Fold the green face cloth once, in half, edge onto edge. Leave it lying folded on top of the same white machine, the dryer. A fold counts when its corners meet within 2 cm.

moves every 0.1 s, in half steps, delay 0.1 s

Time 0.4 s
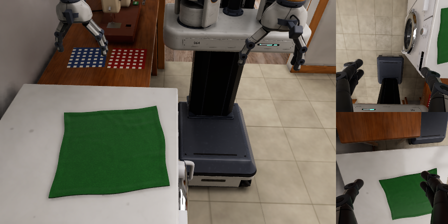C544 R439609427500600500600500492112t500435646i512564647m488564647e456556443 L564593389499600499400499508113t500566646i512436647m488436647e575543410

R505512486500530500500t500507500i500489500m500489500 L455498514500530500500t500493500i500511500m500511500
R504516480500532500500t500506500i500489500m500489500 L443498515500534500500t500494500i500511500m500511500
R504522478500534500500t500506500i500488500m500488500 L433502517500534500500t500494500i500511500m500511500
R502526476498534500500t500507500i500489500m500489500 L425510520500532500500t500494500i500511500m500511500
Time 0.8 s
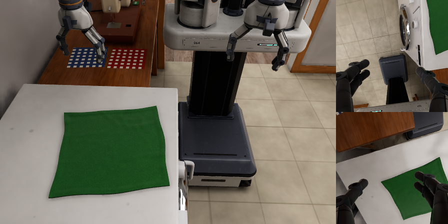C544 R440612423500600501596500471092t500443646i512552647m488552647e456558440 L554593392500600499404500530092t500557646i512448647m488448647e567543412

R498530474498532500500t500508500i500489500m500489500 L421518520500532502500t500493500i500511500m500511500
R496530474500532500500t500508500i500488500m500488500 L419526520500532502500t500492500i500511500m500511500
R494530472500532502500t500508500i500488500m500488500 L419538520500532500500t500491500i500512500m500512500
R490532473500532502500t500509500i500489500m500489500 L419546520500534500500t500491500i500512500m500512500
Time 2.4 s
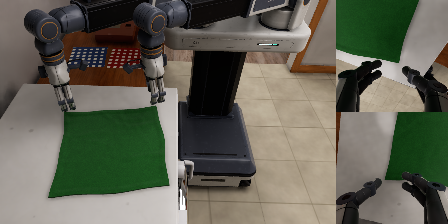C544 R426640402500600501531500405040t500471645i512528646m488528646e444581420 L490638407501600500470500595041t500530645i512472646m488472646e511578423

R496508498498528502500 L492520505500526502500
R500504500500520500500 L498514504500518500500
R502500502500510500500 L502506502500510500500
R502498502500504500500
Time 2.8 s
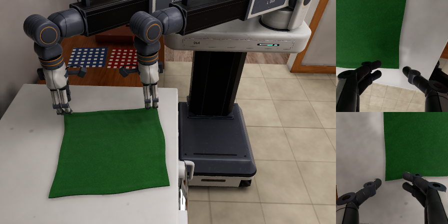C544 R425642401500600500513500401041t500470645i512529646m488529646e443583419 L488642408501600500486500599042t500530645i512471646m488471646e508583423

hold
hold
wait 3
R504494502 L504494502
R504492504
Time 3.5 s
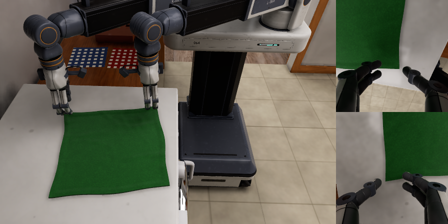C544 R425642401500600500512500401041t500470645i512529646m488529646e442583419 L488642408500600501487500599042t500530645i512471646m488471646e508583423

hold
R502496502 L502496502
hold
R502500500 L500498502
R502514502 L498514502
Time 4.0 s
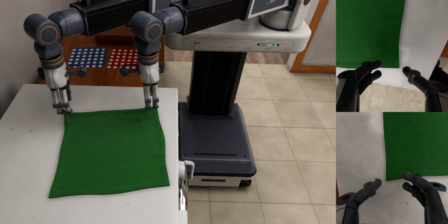C544 R426642401500600500513500401041t500470645i512529646m488529646e443583419 L488642408500600501487500599042t500530645i512471646m488471646e508583423

R500532504 L494532502
R500542504 L494540502
R500542504 L496540504
R500532502 L498530502
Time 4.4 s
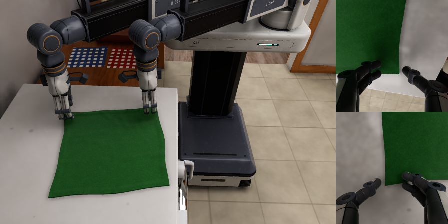C544 R426649402500600500513500401041t500470645i512529646m488529646e443588420 L487649408500600501487499599042t500530645i512471646m488471646e507588423

R500520502 L500522502
R502508502
R502504502 L502504502
hold
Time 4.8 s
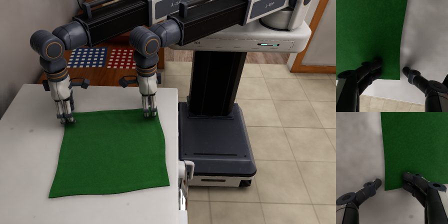C544 R425653402500600500513500401041t500470645i512529646m488529646e442592420 L487652408500600500487500599041t500530645i512471646m488471646e507592423

Ri500501501m500501501 L502502502i500499501m500499501
Rt500502500i500498501m500498501 Lt500497500i500502501m500502501
R502502502t500504501i500496501m500496501 Lt500496501i500504501m500504501
L502500500t500496500
R502502502t500504500i500495500m500495500 L502500502t500495500i500505500m500505500
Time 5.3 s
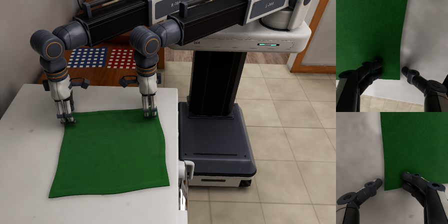C544 R425653402500600499512499401037t500473645i512527647m488527646e442592420 L487652408500600500487500599037t500527646i512473647m488473647e507592424

Rt500506500i500495500m500495500 Lt500494500i500505500m500505500
Rt500506500i500495500m500495500 Li500506500m500505500
Rt500505500i500495500m500495500 Lt500495500m500505500
Rt500505500i500495500m500496500 Lt500495500i500505500m500505500
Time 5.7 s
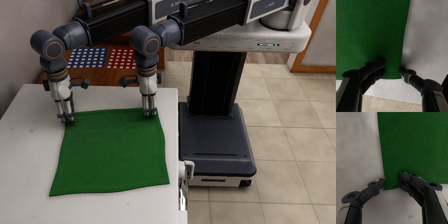C544 R426653402500600499513499401027t500479646i512522646m488522646e443592420 L487652408500600500487500599027t500522646i512478647m488478647e507592424

Rt500506499i500496500m500496500 Lt500495500i500505500m500505500
Rt500505500i500496501m500496501 Lt500495500i500505500m500505500
Rt500505500i500496501m500496501 Lt500495500i500505500m500505500
Rt500505500i500496500m500496500 Lt500495500i500505500m500505500
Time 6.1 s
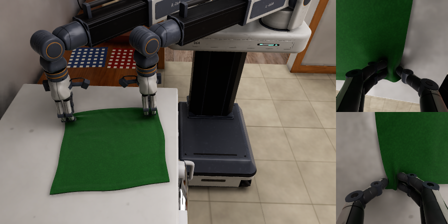C544 R426653402500600500513500401017t500484645i512518646m488518646e443592420 L487652408500600500487500599016t500516646i512483647m488483646e507592423

Rt500505500i500495500m500495500 Lt500495500i500505500m500504500
Rt500505500i500495500m500495500 Lt500495500i500505500m500504500
Rt500505500i500495500 Lt500495500i500505500m500504500
Rt500505500i500495500m500496500 Lt500495500i500505500m500504500
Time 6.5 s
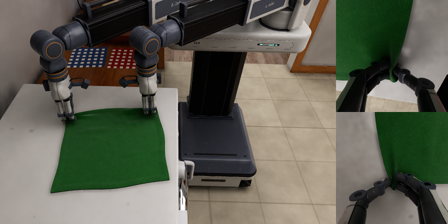C544 R426653402500600500513500401007t500489646i512514646m488514646e443592420 L487652408500600500487500599005t500510646i512488646m488488646e507592423

R500500502t500505500i500495500m500495500 Lt500494499i500505500m500504500
R500490502t500506499i500495500 L502488500t500494499i500505500m500505500
R502478498t500506499i500495500m500495500 L502476498t500498499i500506500m500505500
R503460492t500506499i500494499m500494499 L503458490i500507499m500506499
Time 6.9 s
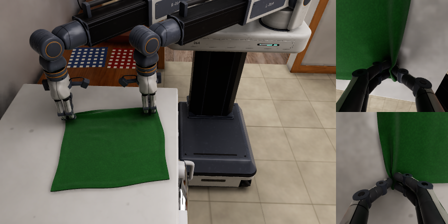C544 R425652402500600500513500401000t500493646i512511647m488511647e442591420 L487651408500600500487500599001t500508647i512490648m488489647e507591423

R505448486i500493499m500494499 L505448484i500508499m500507499
R503460488t500502499i500492499m500494499 L505462488i500508499m500507499
Rm500493500 L504482496m500507499
R502494500i500491498m500493499 Li500504498m500505499
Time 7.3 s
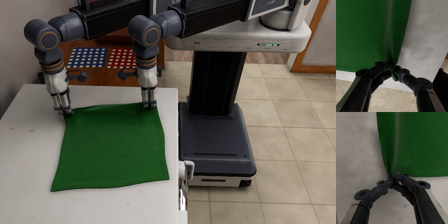C544 R426644399500600500512500401000t500493647i512509648m488508648e443585417 L487643406500600500487500599001t500511647i512494649m488493648e507584421

Rm500492499 Lt500485493i500511494m500510495
Rt500515493i500489495m500491495 L502498502t500475487i500519490m500517491
Rt500525486i500481490m500483490 Lt500467480i500526485m500524486
Rt500533479i500474485m500477486 Li500525486
Lt500469481m500523487
hold
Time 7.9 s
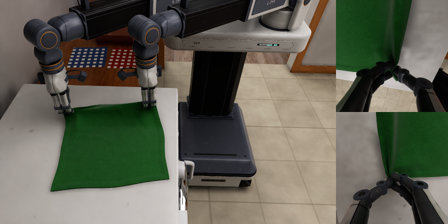C544 R426644399500600500513500401000t500494646i512506648m488504647e443584417 L487643406500600501487500599000t500510646i512496648m488495647e507584421

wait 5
R505468484494500504500 L507470483494502504500
R509442463491500507500 L509444465489502509500
R514432445489500507500 L514432447487500511500
R513440433489500507500 L515440433487500511500
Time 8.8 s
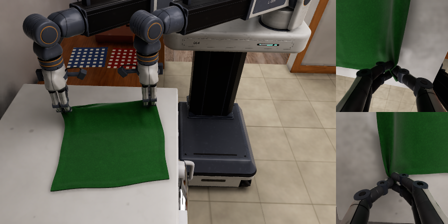C544 R426638395498600497513497401000t500494646i512506648m488505647e444580416 L488638402497600497487503599000t500510646i512496648m488495647e509579420

R514452421489498507500 L516452421485500511500
R515464415487500507500 L519466414485500511500
R517486410487500507500 L519486412487500511500
R519506408487500507500 L519506410487500511500
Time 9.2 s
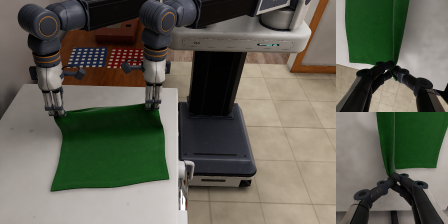C544 R429629379493599489513490401000t500494646i512506648m488505647e448572405 L490628385489599487487512598000t500509646i512496648m488495647e515572411

R517530412489500507500 L517532414485500511500
R516546421489500509500t500530481 L518548420485500511500
R513554433487500509500 L515556435485500509500
R512554445487500507500 L514556445487500509500
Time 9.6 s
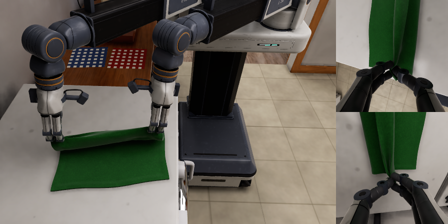C544 R432634360488597481514483402000t500494646i512506648m488505647e453577392 L493634367482596478485520597000t500509646i512495648m488495647e521578399

R509546459488500505500 L511550461489500509500
R508538471492498505500 L510540471491500507500
R505528484 L507528485494500504500
R503516492498500502500 L504518494
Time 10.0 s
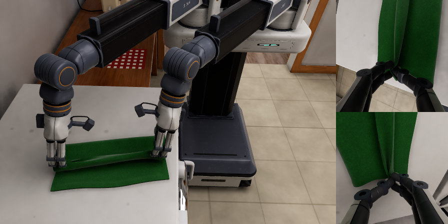C544 R433645350484595474515476404000t500495646i512506648m488505647e456588387 L495644357477593470484526595000t500509646i512495648m488495647e525588394

R502506498 L504508500
hold
L502496502
hold
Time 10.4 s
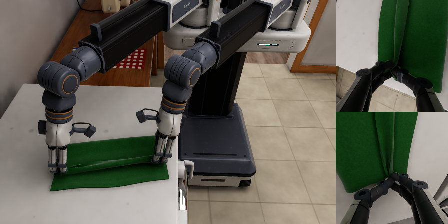C544 R434648348483595473515476404000t500495646i512506648m488505647e456590386 L495647355476592470484527595000t500509646i512495648m488495647e526591394

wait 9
R500492502i500475486 L502494502
R500490502t500520487i500483490m500486491 L502490502t500479487i500516490m500514491
R502484502t500499496i500502496m500503497 L502484502t500498496i500497497m500497498
R502478502t500483499i500516498m500517499 L502478502t500513499i500483499m500484500
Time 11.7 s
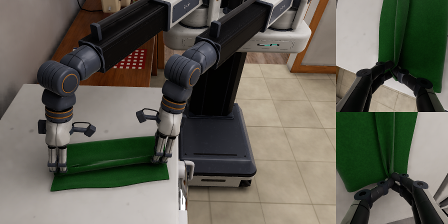C544 R433647349483595473515476404000t500495646i512506648m488505647e456589386 L495646355476592470484527595000t500509646i512495648m488495647e526591394

R502470502t500479500i500518499m500519500 L504472502t500517500i500481499m500481500
R500462502t500479501i500518500m500519501 L504464504t500518501i500481500m500481500
R500454506t500491501i500509501m500509501 L507454509t500509501i500491500m500491500
R501448514t500498500i500503500m500503500 L511446517t500502500i500497500m500498500
